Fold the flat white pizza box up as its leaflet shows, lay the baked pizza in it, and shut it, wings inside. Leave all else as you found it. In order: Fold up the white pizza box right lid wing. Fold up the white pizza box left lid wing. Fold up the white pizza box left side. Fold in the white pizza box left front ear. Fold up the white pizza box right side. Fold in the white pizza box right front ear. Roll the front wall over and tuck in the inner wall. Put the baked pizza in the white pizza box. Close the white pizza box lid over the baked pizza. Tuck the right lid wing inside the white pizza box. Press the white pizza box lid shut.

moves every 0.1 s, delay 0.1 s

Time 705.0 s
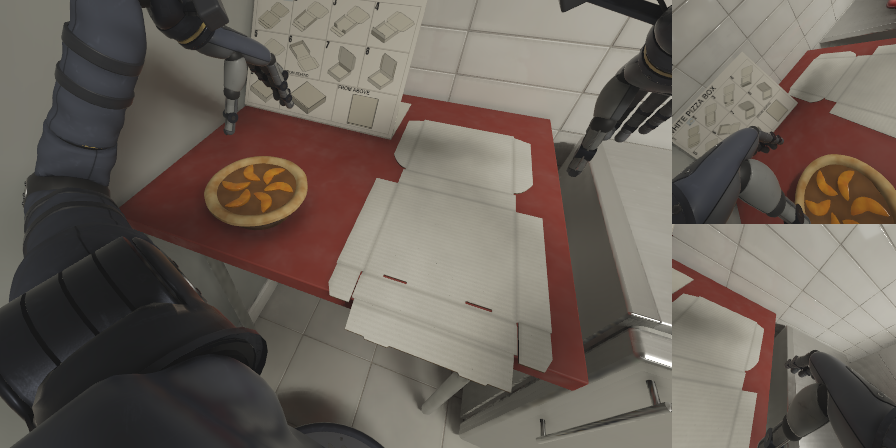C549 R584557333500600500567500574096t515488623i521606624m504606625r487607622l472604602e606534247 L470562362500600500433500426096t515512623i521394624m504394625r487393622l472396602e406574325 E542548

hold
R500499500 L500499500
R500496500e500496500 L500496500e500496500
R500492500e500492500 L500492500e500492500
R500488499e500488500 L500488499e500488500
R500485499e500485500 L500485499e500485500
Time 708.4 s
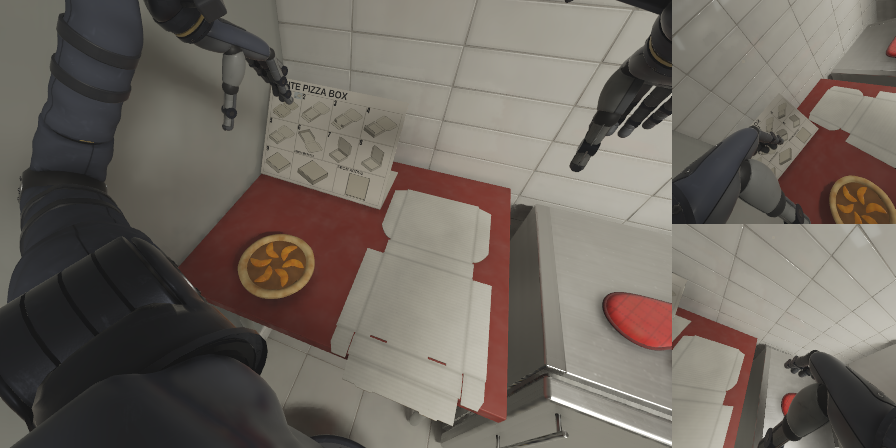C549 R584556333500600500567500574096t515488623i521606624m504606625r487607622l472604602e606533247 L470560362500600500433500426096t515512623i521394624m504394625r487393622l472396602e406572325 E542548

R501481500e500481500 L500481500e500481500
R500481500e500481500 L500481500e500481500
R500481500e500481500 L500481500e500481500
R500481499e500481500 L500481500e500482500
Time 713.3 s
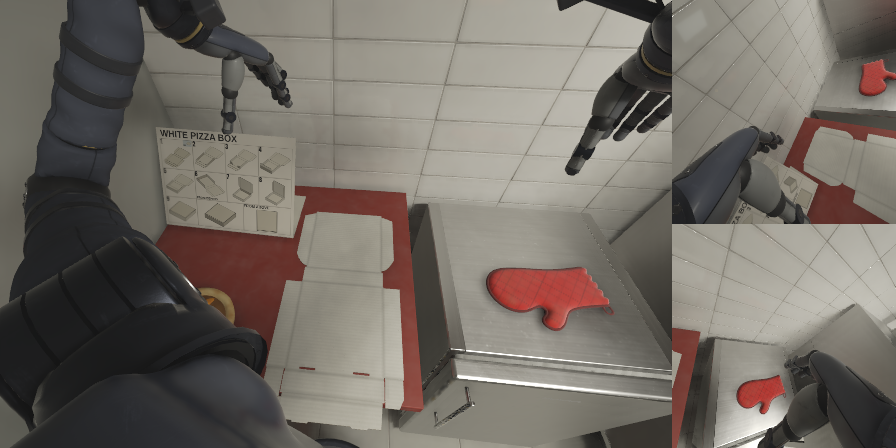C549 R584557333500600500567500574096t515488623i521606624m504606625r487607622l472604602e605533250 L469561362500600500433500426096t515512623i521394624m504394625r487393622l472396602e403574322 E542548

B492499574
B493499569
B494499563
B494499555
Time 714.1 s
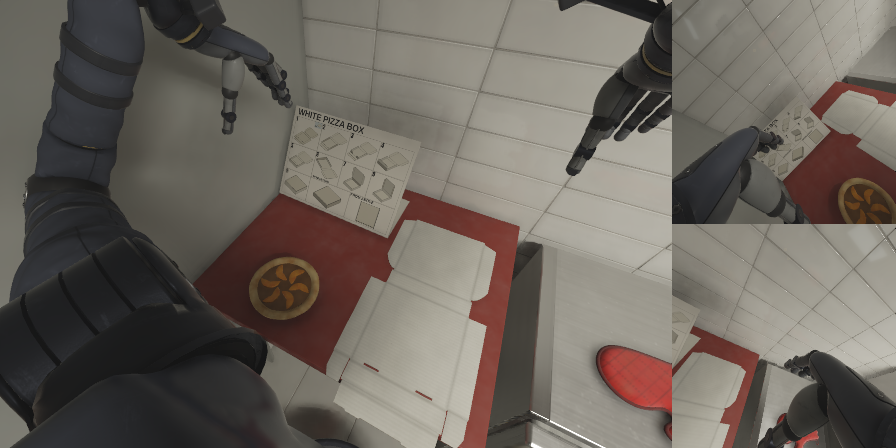C549 R584557333500600500567500574096t515488623i521606624m504606625r487607622l472604602e606533248 L470561362500600500433500426096t515512623i521394624m504394625r487393622l472396602e406574324 E542548

R503500499 L503500500
hold
hold
hold
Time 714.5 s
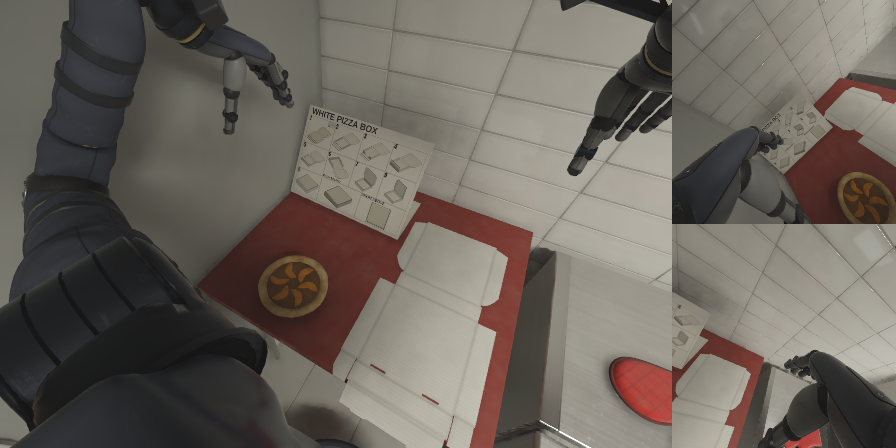C549 R584557333500600500567500574096t515488623i521606624m504606625r487607622l472604602e607533247 L470561362500600500433500426096t515512623i521394624m504394625r487393622l472396602e406574325 E542548

hold
hold
B500500500
E488507
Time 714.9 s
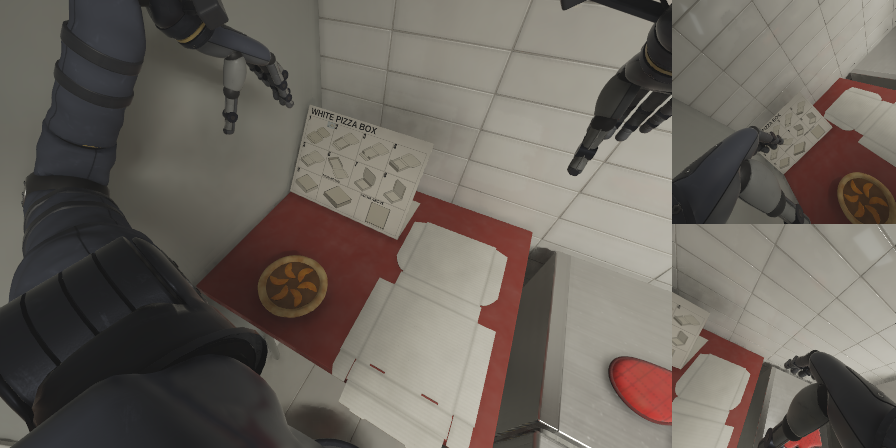C549 R584557333500600500567500574096t515488623i521606624m504606625r487607622l472604602e606533247 L470561362500600500433500426096t515512623i521394624m504394625r487393622l472396602e406574325 E542548

E462522
E429540
E404554
E397557
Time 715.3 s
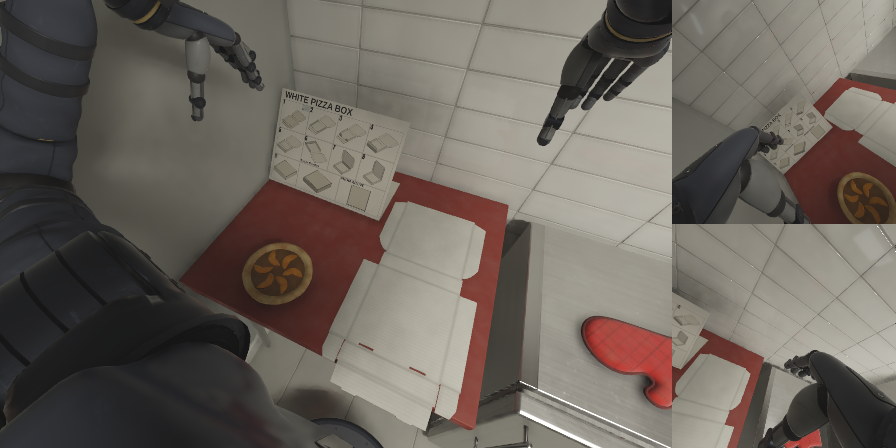C555 R565555347500600500553500585096t515488623i521606624m504606625r487607622l472604602e601531267 L446559356500600500447500415096t515512623i521394624m504394625r487393622l472396602e390571308 E532554

E412549
E443532
hold
hold
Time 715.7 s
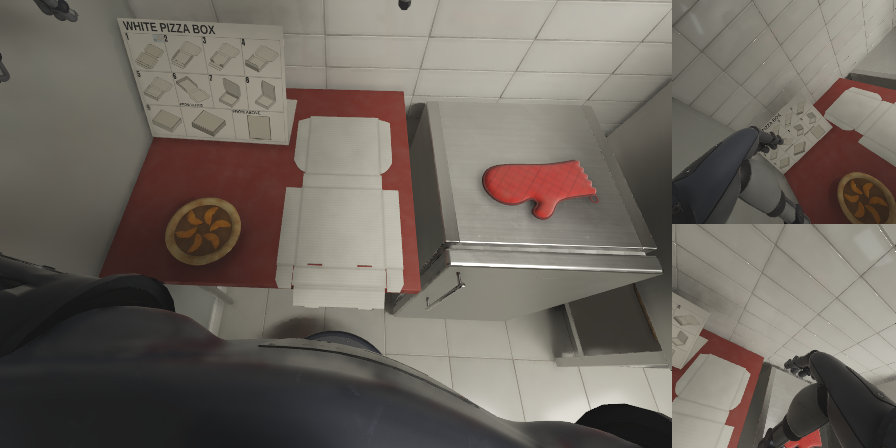C566 R520551365500600500520500598096t515488623i521606624m504606625r487607622l472604602e582527302 L406555333500600500480500402096t515512623i521394624m504394625r487393622l472396602e370568268 E512565

hold
hold
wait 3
Ri499500500m500493500r500499500
Ri497500500m500467494r500480501l501492504
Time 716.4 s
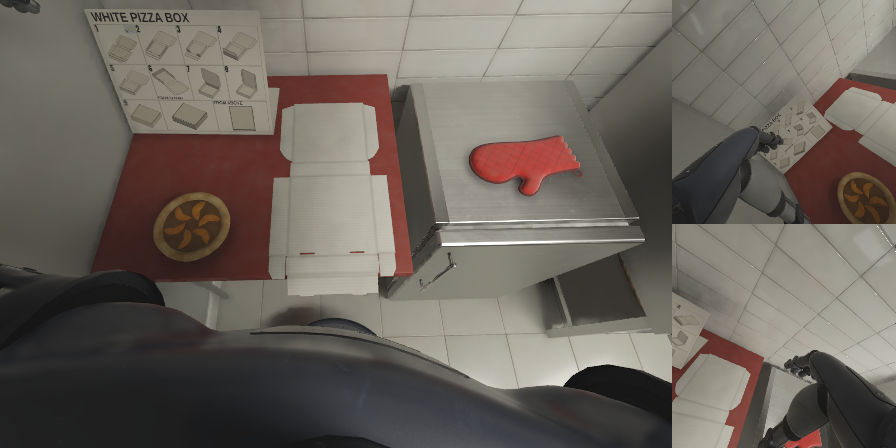C566 R517551365500600500518500598096t515488623i521606624m504605625r487606622l472604602e581527304 L404555331500600500482500402096t515512623i521394624m504394625r487393622l472396602e369567266 E511566

Ri495500500m501445473r501448487l503463506
Ri495500500m502449457r502437457l507439486
Rm502472461r502458447l506446460
Rm501491478r502486461l505473456
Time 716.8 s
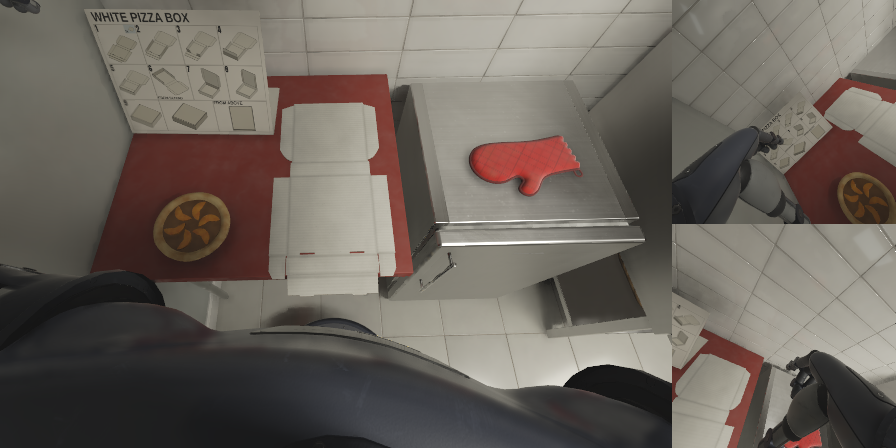C566 R517551365500600500518500598072t515488623i515605624m506545585r489541583l478543590e581527304 L404555331500600500482500402096t515512623i521394624m504394625r487393622l472396602e369567266 E511566

Rm500497492r501499487l501496474
Rm500500494r500500498l500500491
Rr500500498
Rr500500498l500500498
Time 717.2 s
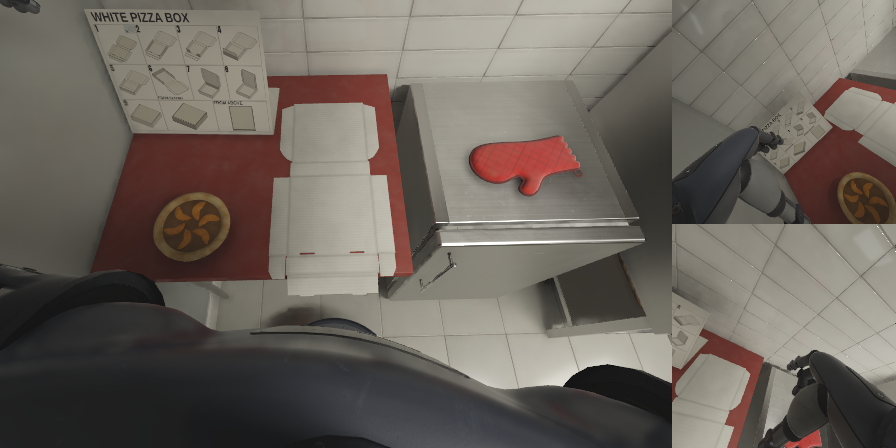C566 R517551365500600500518500598072t515488623i515605624m506544575r490540569l479538563e581527304 L404555331500600500482500402096t515512623i521394624m504394625r487393622l472396602e369567266 E511566

R499501500500500501500r500500498l501500498
R496503499500500503500r500500498
R493505499499500505500l500500498
R490508499498499508500e503504500
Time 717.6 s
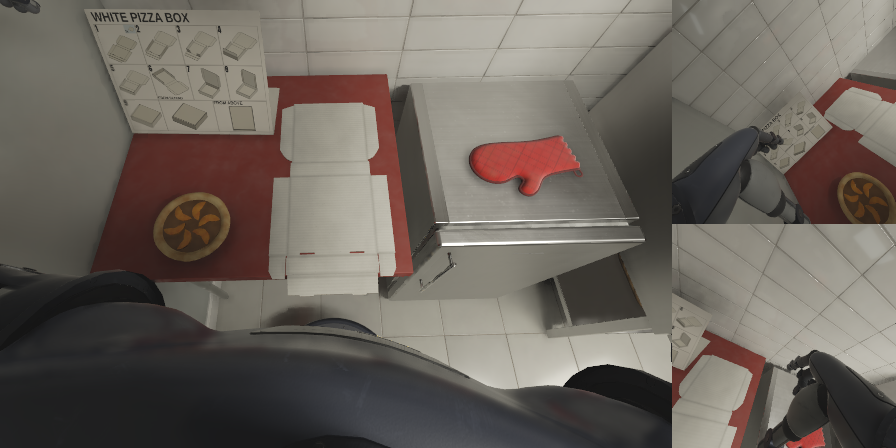C566 R515552365496600499518501598072t515488623i515605624m506544574r490540567l479538561e581529304 L404555331500600500482500402096t515512623i521394624m504394625r487393622l472396602e369567266 E511566

R485511499497499510500e502503500
R482513497497500513500l500501499e504506500
R478514496495500516500e503509501
R475515494494501519500e504511501
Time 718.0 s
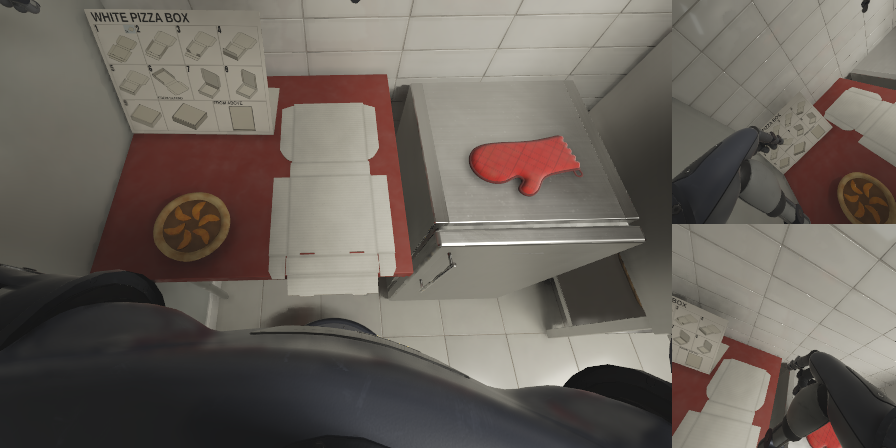C566 R507557364478597494516510598072t515488623i515605624m506544574r490540566l479539559e582531304 L404555331500600500482500402096t515512623i521394624m504394625r487393622l472396602e369567266 E511566

R471514492493502522500e504512501
R469513490491503525500e506512500
R468511489488504527500e506514500
R467509487486505530500e507518500
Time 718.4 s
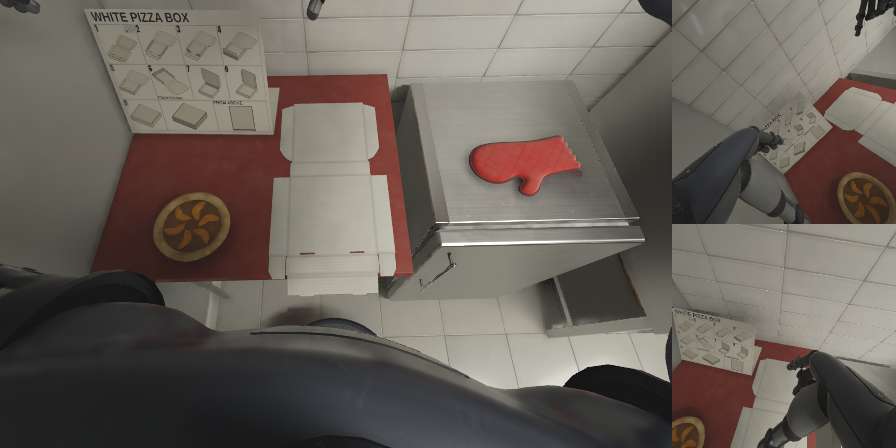C566 R492562360445582483514529595072t515488623i515605624m506544574r490540566l479539559e584536304 L404555331500600500482500402096t515512623i521394624m504394625r487393622l472396602e369567266 E511566

R467506486483507532500e508518499
R469502486480509533500e507519499
R471497488477510535500e507520498 Le500499500
R474493490474512536500e507521498
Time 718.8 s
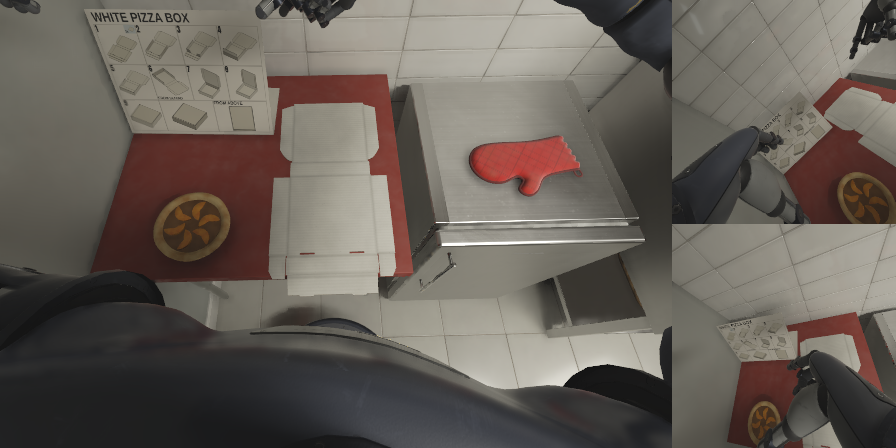C566 R479562354416547475506555584072t515488623i515605624m506544574r490540566l479539559e586542304 L404555331500600500482500402096t515512623i521394624m504394625r487393622l472396602e369568266 E511566

R480490494470514537500e508521497
R486488499466516538500e508523496
R493487506463517539500e508524495
R501490513459519540500e508524494
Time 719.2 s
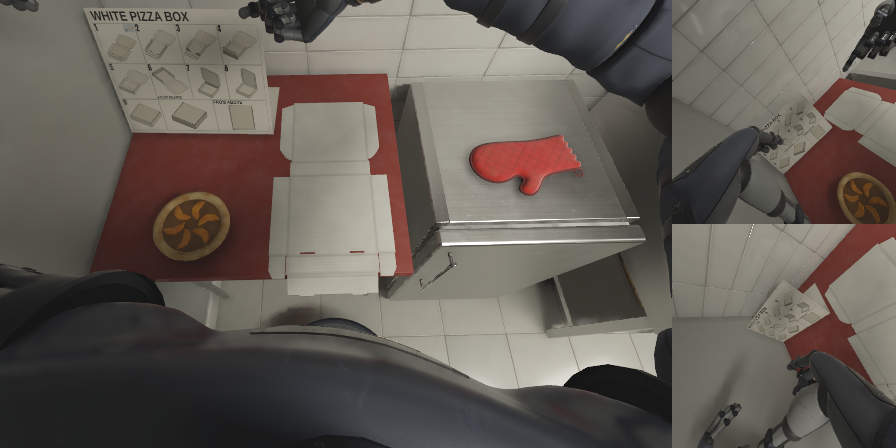C566 R470555353402486488482584552072t515488623i515605624m506544574r490540566l479539559e589551303 L404555331500600500482500402096t515512623i521394624m504394625r487393622l472396602e369567266 E511566

R508496519454520540500e506526494
R515503526449521542500e504526494
R520514532444521543500
R524527534440522544500
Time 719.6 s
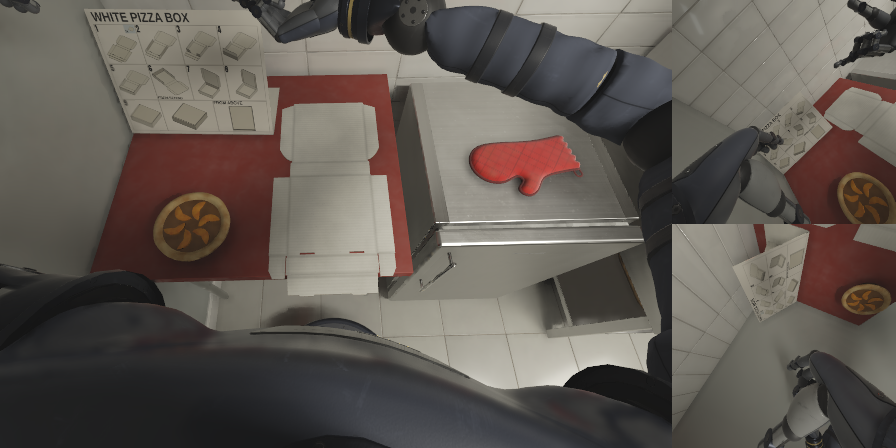C566 R477554367437443553432573497072t515488623i515605624m506544574r490540566l479539559e592564300 L404555331500600500482500402096t515512623i521394624m504394625r487393622l472396602e369567266 E511566

R526539532439521544500e497526494
R525549526441521543500e495525494
R523556520443521542500e494523495
R521560512445522541500e493520496
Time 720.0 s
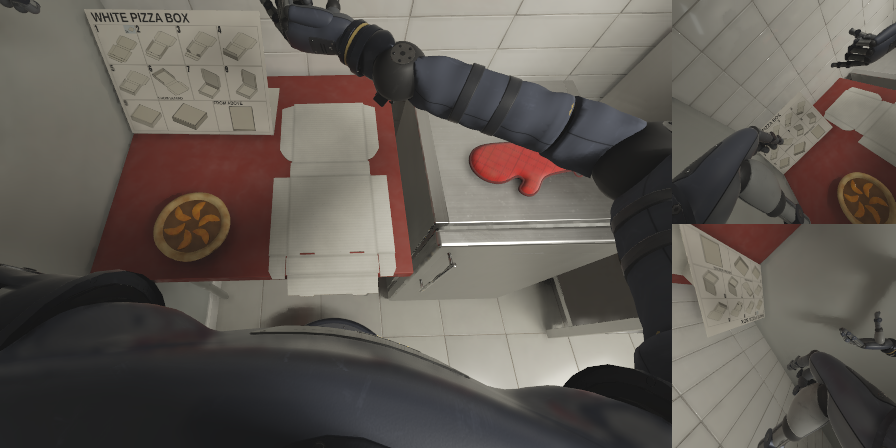C566 R489576380486491599401505487072t515488623i515605624m506544574r490540566l479539559e590574298 L404555331500600500482500402096t515512623i521394624m504394625r487393622l472396602e369567266 E511566

R519562505448524540500e493517496
R517560497451525539500e493515496
R517558491455527537500e494514496
R517555486458529534500e495512496
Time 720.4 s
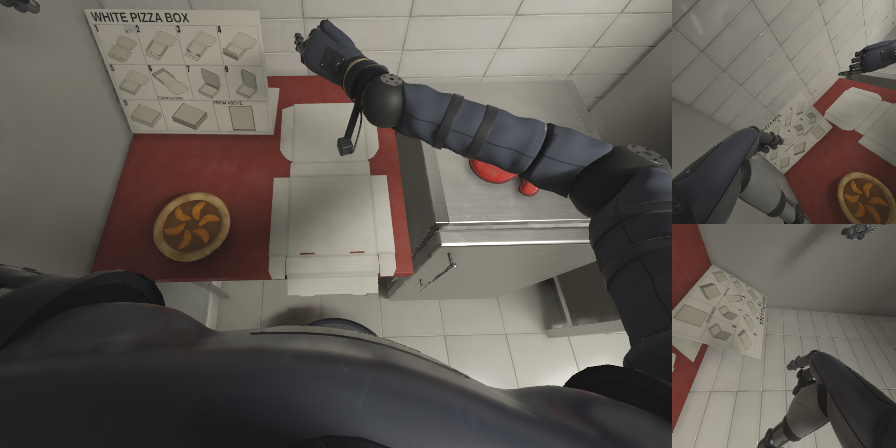C566 R498605380506560580418457538072t515488623i515605624m506544574r490540566l479539559e587581296 L404555331500600500482500402096t515512623i521394624m504394625r487393622l472396602e369567266 E511566

R516551482461530531500e496510496
R517546479464532528500e497509497
R517542477467533524500e498508497
R517537475470533521500e499506497
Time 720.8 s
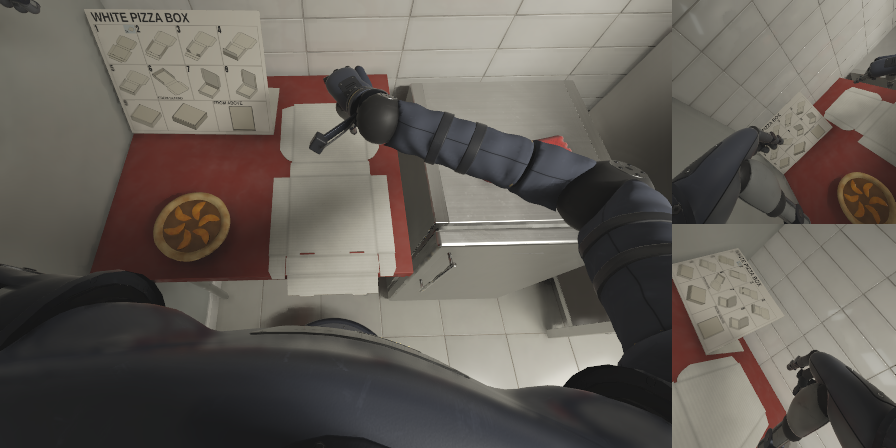C566 R505626369499594535466467588072t515488623i515605624m506544574r490540566l479539559e586585294 L404555331500600500482500402096t515512623i521394624m504394625r487393622l472396602e369567266 E511566

R517532474473533517500e499505497
R517528473476533514500e500504497
R517524473479531511500e500504498
R516521474481530508500e500503498
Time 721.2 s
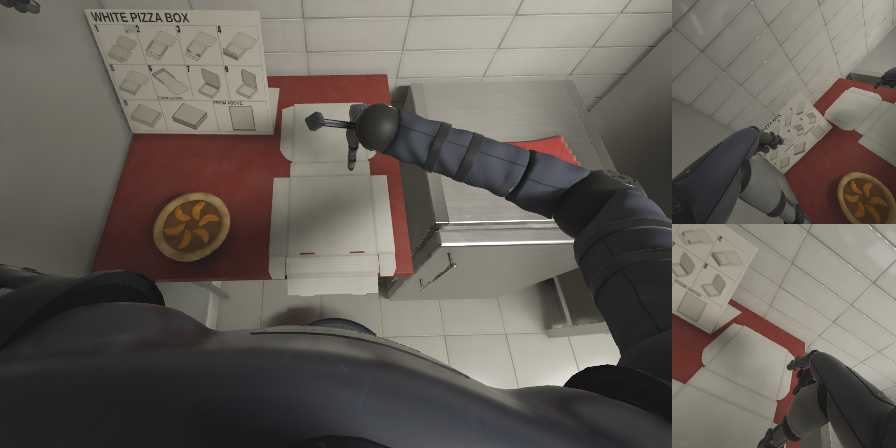C566 R512640356486599503517500599072t515488623i515605624m506544574r490540566l479539559e587588292 L404555331500600500482500402096t515512623i521394624m504394625r487393622l472396602e369567266 E511566

R515517475483528506500e500503498
R514514476485526504500e500502498
R514512478486523503500e501502499
R512510480488521501500e500502499
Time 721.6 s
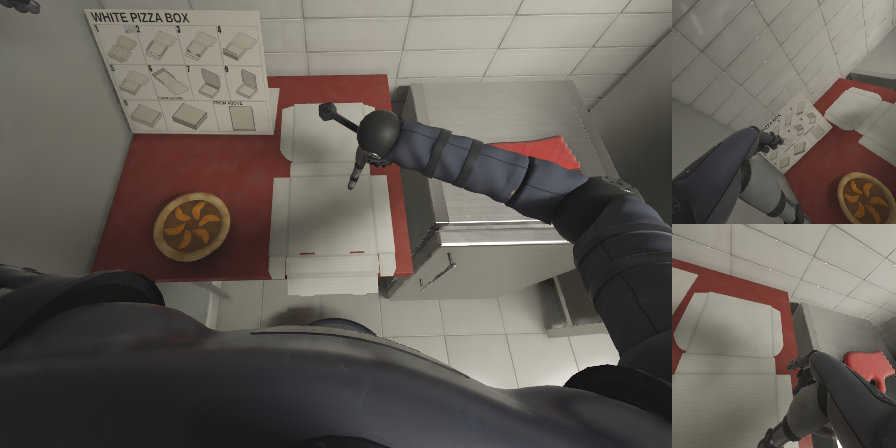C566 R517646346477597489549521585072t515488623i515605624m506544574r490540566l479539559e587589291 L404555331500600500482500402096t515512623i521394624m504394625r487393622l472396602e369567266 E511566

R511508482490518500500e500502499
R509506483492515499500e500501499
R508504486493513499500e500501499
R506503489494511499500e499501500
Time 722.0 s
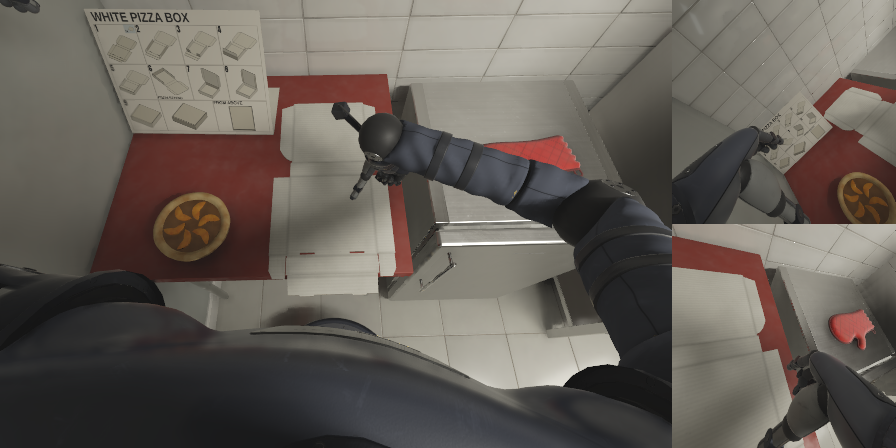C566 R521649338473595482569532566072t515488623i515605624m506544574r490540566l479539559e587590291 L404555331500600500482500402096t515512623i521394624m504394625r487393622l472396602e369567266 E511566

R505502492496508499500e499501500
R503501494497505499500
R502500497
hold
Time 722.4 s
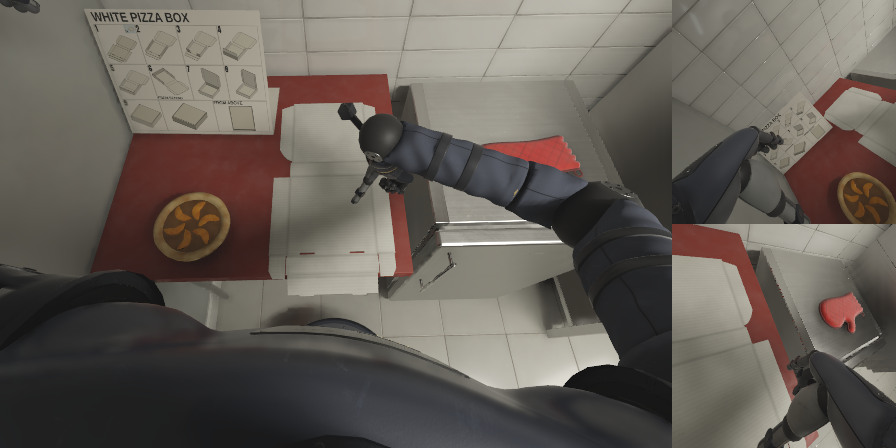C566 R523650335472594480576534556072t515488623i515605624m506544574r490540566l479539559e587590290 L404555331500600500482500402096t515512623i521394624m504394625r487393622l472396602e369567266 E511566

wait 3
Li499500500m500505500r500501500
R500500500 Li497500500m500529496r500518501l500505503
Li495500500m501553477r501547490l503533506
Li495500500m502553460r502563461l507560489
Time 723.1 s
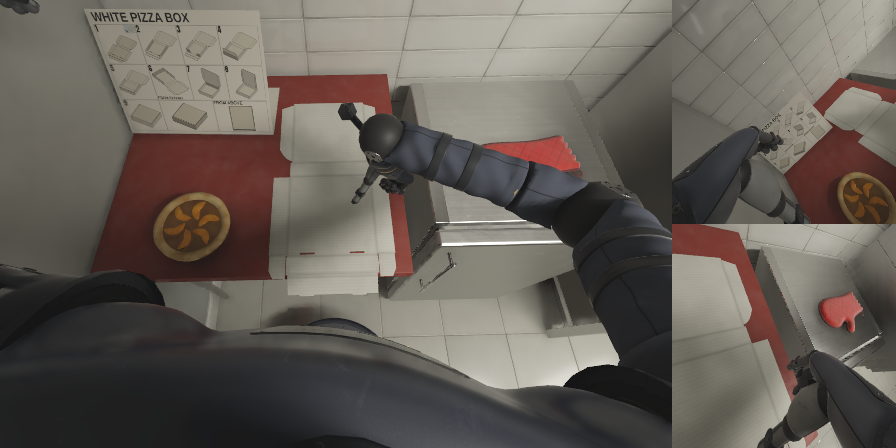C566 R523650335472594480575534556072t515488623i515605624m506544574r490540566l479539559e587590290 L404555331500600500482500402093t515512623i519394624m504413624r487404623l472399604e369567266 E511566

Lm502531455r502544450l507557460
Lm501511471r501518457l502530454
Lm500501489r501502480l501506472
Lm500501497
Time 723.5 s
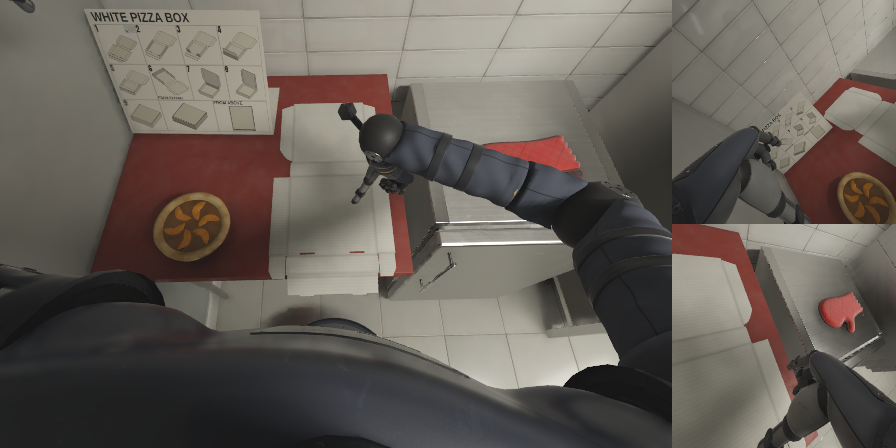C566 R523650335472594480575534556072t515488623i515605624m506544574r490540566l479539559e587590290 L404555331500600500482500402072t515512623i515395624m506456576r490460570l478462566e369567266 E511566

Lr500500498l501500498
Rt500503501i500492502 L502502500l501500498
Rt500511502i500483500 L512513498501504501500r500500499e502509497
Rt500511501i500484497 L523527495501509501500l500500498e503518490
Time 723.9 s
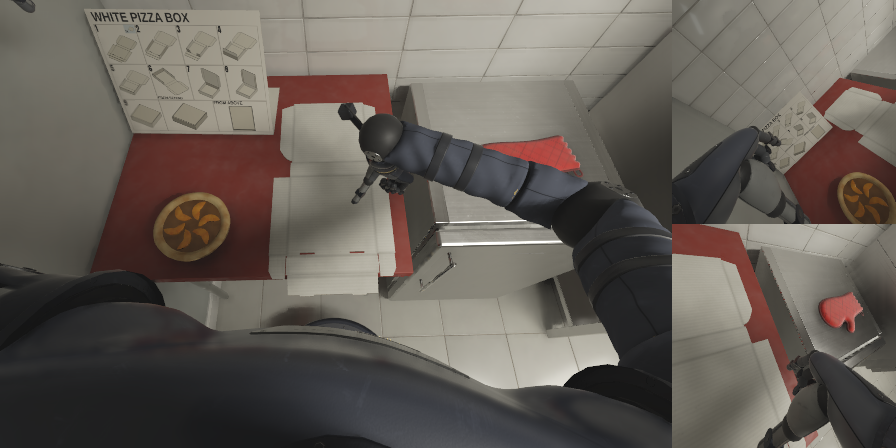C566 R523650335472594480575534556068t515489623i515601625m506544574r490540566l479539559e587590290 L405556331500600500481500402071t515512623i515395624m506457575r490460567l479462562e369569265 E511566

Rt500512500i500488491 L528534493502511501500e506523489
Rt500509497i501488484 L529534492502512501500
Rt500510491 L530533492502512501500l500499499
R500500500t500512483i500497492 L530534493502512501500
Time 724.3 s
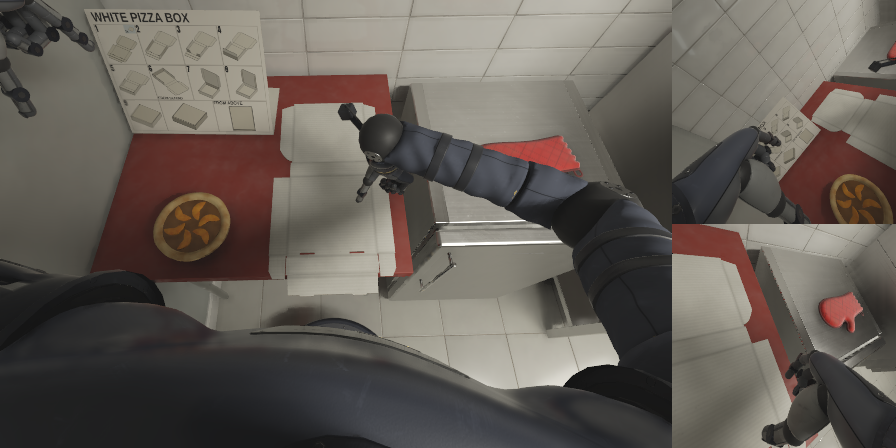C566 R523650335472594480575534556045t515503624i515582616m506544574r490540566l479539559e587590290 L415568328498600502467502406071t515512623i515395624m506457575r490460566l478462561e371577262 E511566

Rt500509485i500499498 L530534493501512501500
Rt500504498i500498499 L530534493501512501500
Rt500506503i502491497m500500498r500501498l500500498 L530534493502512501500
Rt500501499i500499500m501500500r500501500l501500500 L530534493502512501500
